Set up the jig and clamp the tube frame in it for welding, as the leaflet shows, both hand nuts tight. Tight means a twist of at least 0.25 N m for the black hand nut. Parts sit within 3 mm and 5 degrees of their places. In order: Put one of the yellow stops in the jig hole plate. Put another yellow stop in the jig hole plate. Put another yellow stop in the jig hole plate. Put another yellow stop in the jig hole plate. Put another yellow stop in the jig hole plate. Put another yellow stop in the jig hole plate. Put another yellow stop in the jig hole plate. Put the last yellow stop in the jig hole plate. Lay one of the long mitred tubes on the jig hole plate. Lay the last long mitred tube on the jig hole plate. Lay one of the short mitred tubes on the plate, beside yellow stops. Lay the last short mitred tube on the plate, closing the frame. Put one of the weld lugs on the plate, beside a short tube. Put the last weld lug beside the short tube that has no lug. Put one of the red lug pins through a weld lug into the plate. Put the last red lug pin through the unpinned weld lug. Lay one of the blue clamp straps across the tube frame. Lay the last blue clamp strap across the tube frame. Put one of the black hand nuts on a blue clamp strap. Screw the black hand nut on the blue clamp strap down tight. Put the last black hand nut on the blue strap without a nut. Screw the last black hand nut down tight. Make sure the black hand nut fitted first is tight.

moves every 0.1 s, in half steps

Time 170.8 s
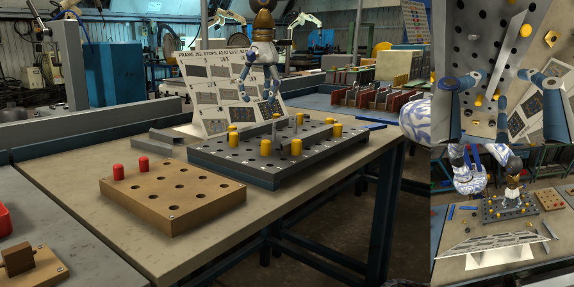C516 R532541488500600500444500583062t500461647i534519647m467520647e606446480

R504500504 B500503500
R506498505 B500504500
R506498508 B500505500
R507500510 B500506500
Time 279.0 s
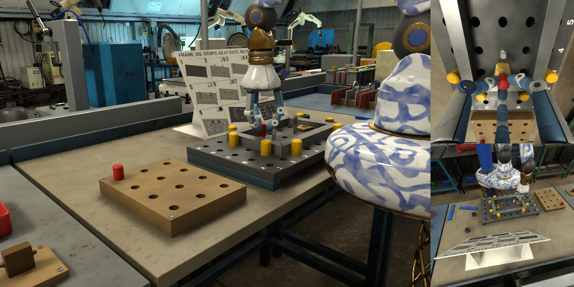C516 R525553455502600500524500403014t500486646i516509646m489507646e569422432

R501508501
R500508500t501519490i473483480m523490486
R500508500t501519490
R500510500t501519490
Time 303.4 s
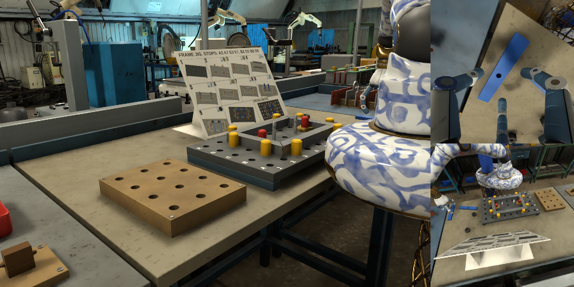C516 R645566550500600500424500435074t500455647i539523647m461523646e615463482

hold
hold
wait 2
R500502500
R500504500
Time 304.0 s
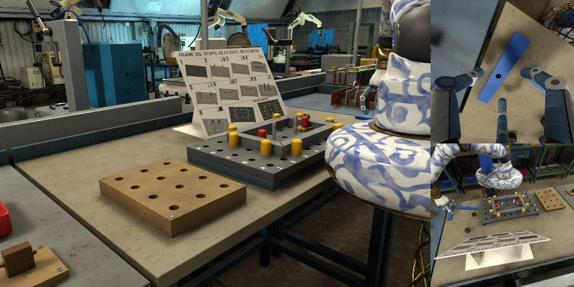C516 R645566550500600500424500435074t500455647i539523647m461523646e615463482

R499508499
R497510500
R497510500
R499510501
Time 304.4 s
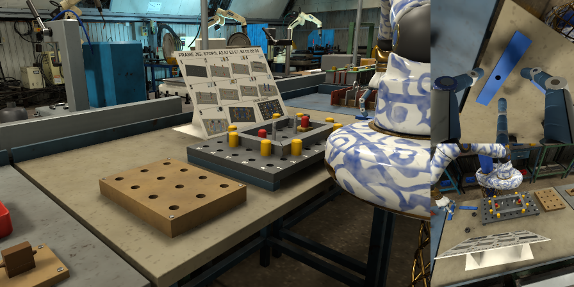C516 R644568550500600500424500435074t500455647i539523647m461523646e615464483

R500512500
R500512500
R499510499
R499510499
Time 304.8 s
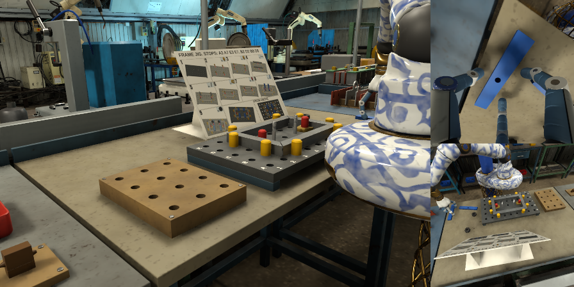C516 R644571550500600500424500435074t500455647i539523647m461523646e616465483

R499508499
R500506500
R499504499
R497504500
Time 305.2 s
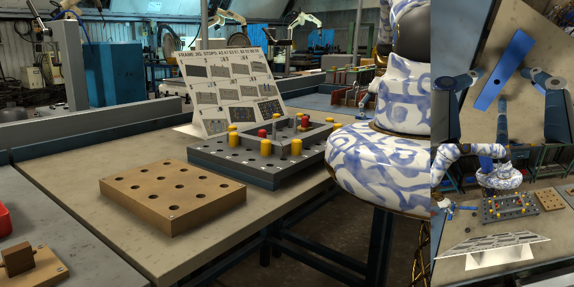C516 R644572550500600500424500435074t500455647i539523647m461523646e616466484

hold
R500500500
hold
hold
Rt500504500i496498500m504498500
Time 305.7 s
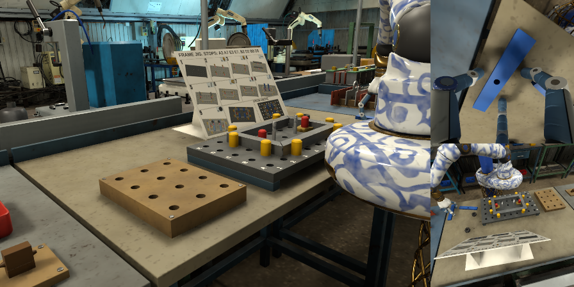C516 R644572550500600500424500435074t500456647i539523647m461523646e616466484

Rt500505500i496497500m504497500
Rt500505500i496497500m504497500
Rt500505500i496497500m504497500
Rt500505500i496498500m504498500
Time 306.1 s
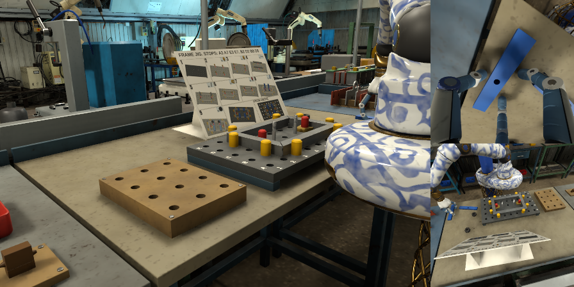C516 R644572550500600500424500435061t500462647i534519647m466519646e616466484

Rt500505500i496498500m504498500
Rt500505500i496498500m504498500
Rt500505500i496498500m504498500
Rt500505500i496498500m504498500
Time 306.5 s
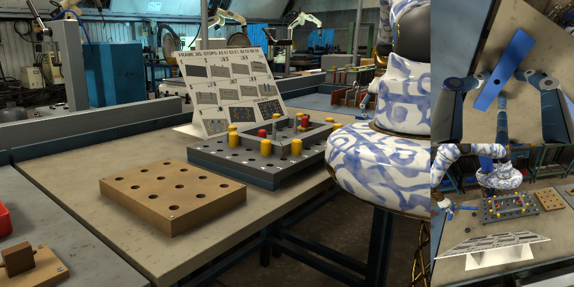C516 R644572550500600500424500435051t500467647i529517647m471517646e616466484

R500500500500502500500t500499500i496498500m504498500
Rt500499500i496497500m504498500
Ri496497500m504498500
Ri496498500m504498500
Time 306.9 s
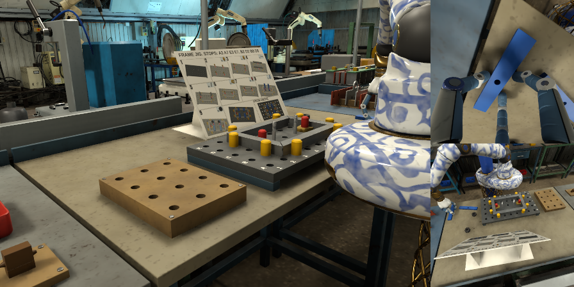C516 R644572550500600500424500435044t500467647i524514647m475515646e616466484

Ri496498500m504498500
Ri496498500m504498500
Ri496498500m504497500
Ri496498500m504497500
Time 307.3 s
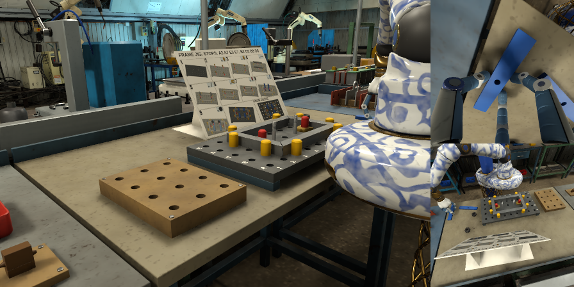C516 R644572550500600500424500435038t500467647i520512647m480512647e616466484

Ri496497500m504497500
Ri500499500m504497500
Rm505497500
Rm505497500
Rm505496500
Rm506496499
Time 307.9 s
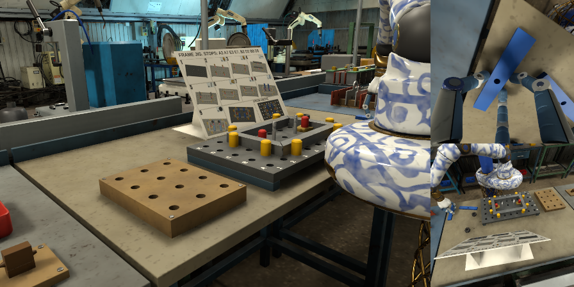C516 R644572550500600500424500435035t500466647i520511647m484510648e616466484

Rm506495499
Rm507495499
Rm506495499
Rt500509497i491495496m510493494
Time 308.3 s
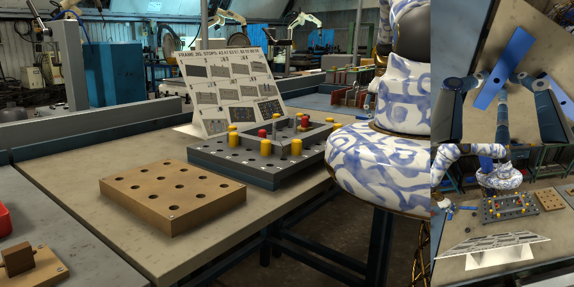C516 R644572550500600500424500435032t500466647i520511647m487509648e616466484

Rt500518494i481489490m519488487
Rt500525490i474485483m526483479
Rt500525490i481486487m521482482
Ri483487487m519483483
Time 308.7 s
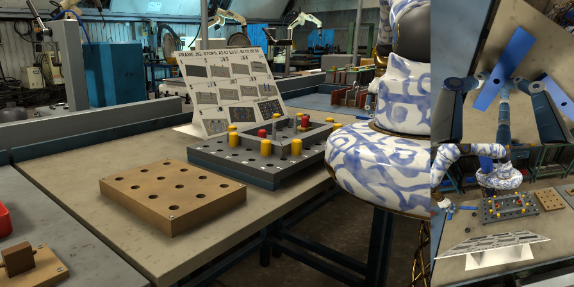C516 R644572550500600500424500435019t500468646i508508642m497508644e616466484

Ri484487488
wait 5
R499496499
R499494499
R500492500
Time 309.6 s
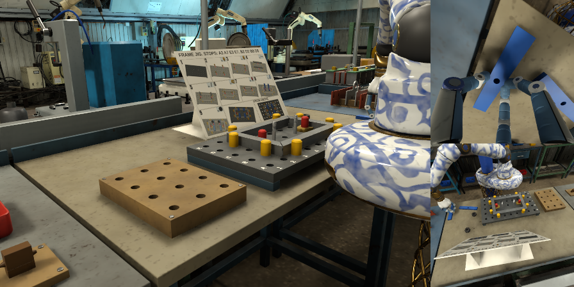C516 R644572550500600500424500435019t500468646i508508642m497508644e615466484

R501488501
R501486501
R500486500
R499488499
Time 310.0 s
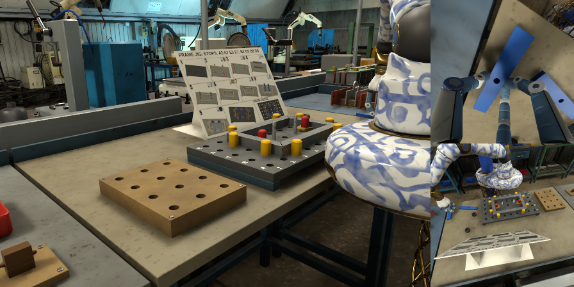C516 R644570550500600500424500435019t500468646i508508642m497508643e616465483

R499488499
R500490500
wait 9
Rm517482484
hold
hold
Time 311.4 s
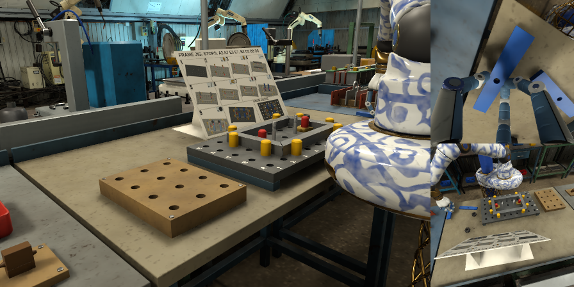C516 R644569550500600500424500435019t500468646i508508642m497508644e615464483

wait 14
R500490500
R499484501
R499474501
R497466500
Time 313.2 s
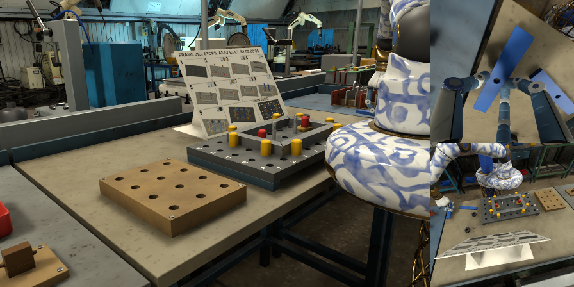C516 R644567550500600500424500435019t500468646i508508642m497508644e615463483

R499458499e487480493
R500452497
R499444499
R495438493
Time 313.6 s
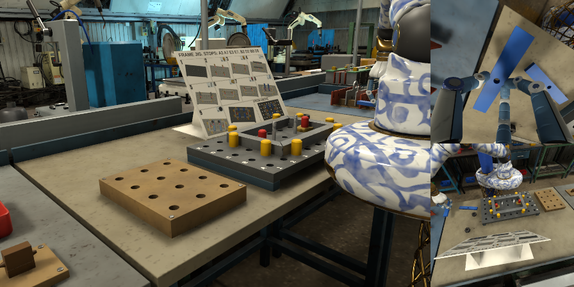C516 R644558550500600500424500435019t500468646i508508642m497508644e613459481

R481436485
R465440473
R449454458
R440470447499498499500
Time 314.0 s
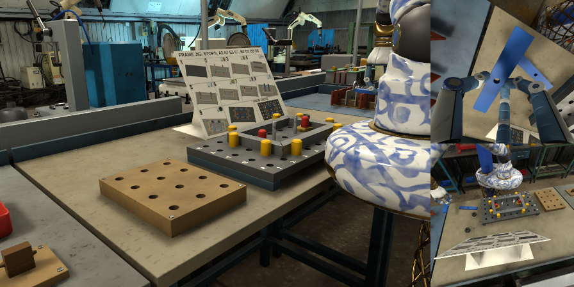C516 R637546545500600500424500435019t500468646i508508642m497508644e609448474

R434482442
R431490442
R431494442
R430496444
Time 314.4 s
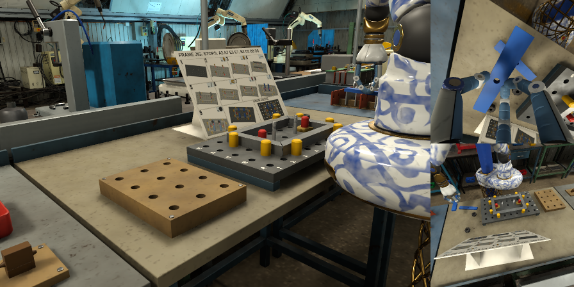C516 R623545533501600500424501435019t500468646i508508642m497508644e601437465

R428496445
R427496444
R428496442m516481484
R428494442
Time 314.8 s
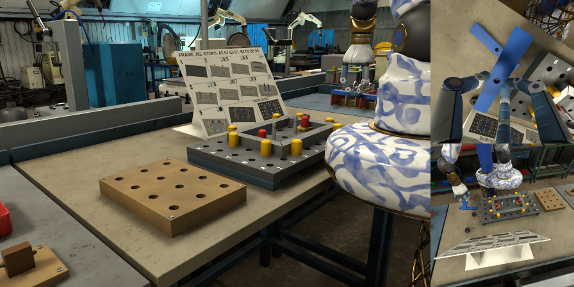C516 R608544522501600500424501435019t500468646i508508642m497508644e594429456

R427496444500498500500
R427500447
R428500445
R431498445
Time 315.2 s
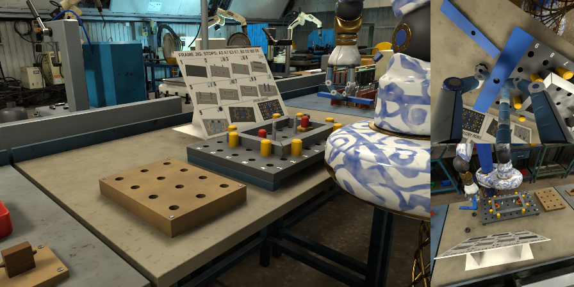C516 R593545510501600501425501434018t500468646i508508642m497508644e589424448

R431496442
R428496442
R428496442
R428496442
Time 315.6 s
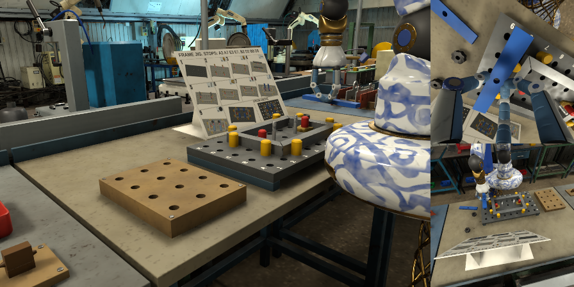C516 R578545498501600501425501434018t500468646i508508642m497508644e585421439

R428496442499498501500
R431494445
R434496448
R436498449
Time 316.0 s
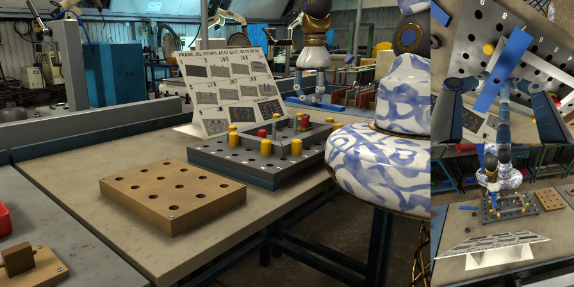C516 R564544487501600500425501434018t500468646i508508642m497508644e583419433

R437498453
R441498454
R444498457
R449496458
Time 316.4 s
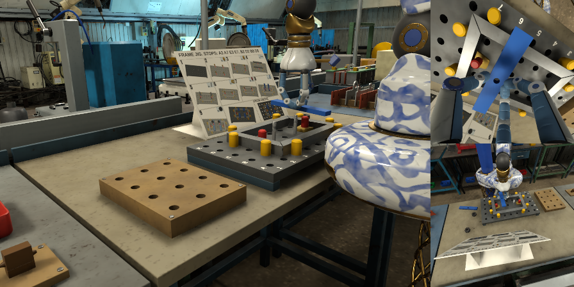C516 R551545478501600500425501434018t500468646i508508642m497508644e580418429

R452496464
R456496468
R460496469
R465496470
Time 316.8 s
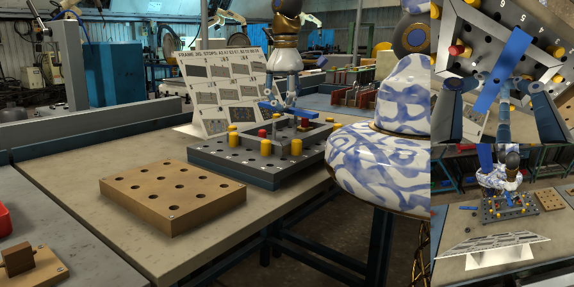C516 R542544470501600500425501434018t500468646i508508642m497508644e578418427

R468496473
R471498476500498500500
R475498477
R478500480
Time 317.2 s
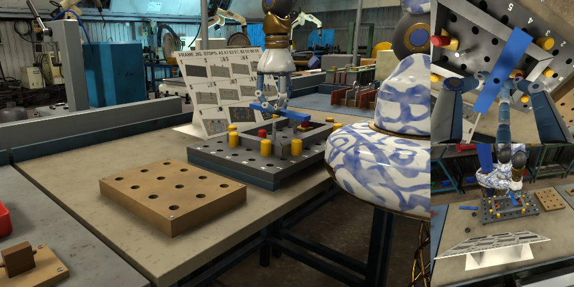C516 R536545465501600500426501433018t500468646i508508642m497508644e576418426

R484502485
R488506492
R496508496
R499506499
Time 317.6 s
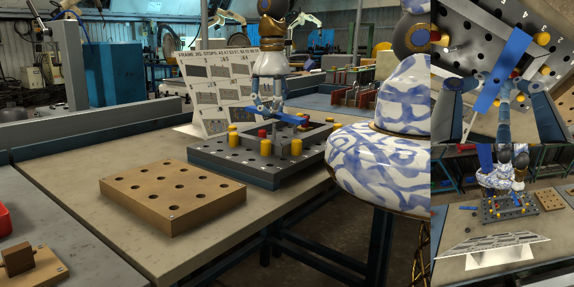C516 R533546463501600500426501433018t500468646i508508642m497508644e574419427

R500502500
hold
hold
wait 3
Rm515480485
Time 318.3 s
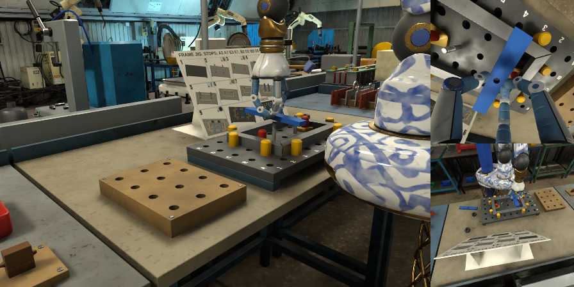C516 R533547463500600500426500433018t500468646i508508642m497508644e574419427

R500498500500500497500
hold
R500498500500500497500
hold
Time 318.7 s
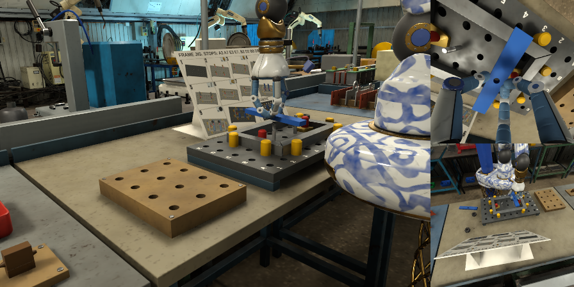C516 R533547463502600500426501433018t500468646i508508642m497507644e573419427

R500498500500500497500
hold
R500498500500500497500
R503500500500500497500
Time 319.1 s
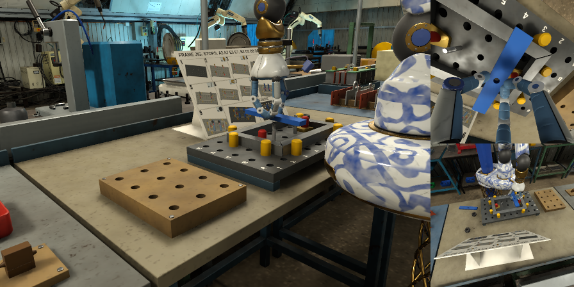C516 R533547463504600500426502433018t500468646i508508642m497507644e572420428

hold
R500498500500500497500
hold
R500498500500498497500
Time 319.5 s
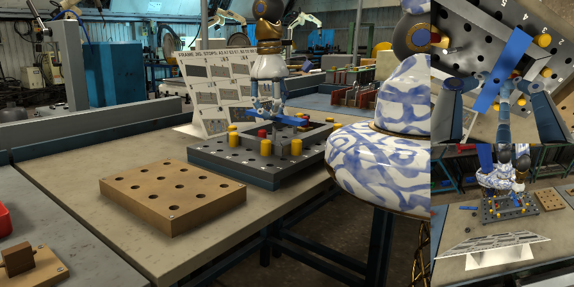C516 R533548463505600499426503433018t500468646i508508642m497507644e571420428

R500500500
R500500500500500497500
hold
R501498501500500497500
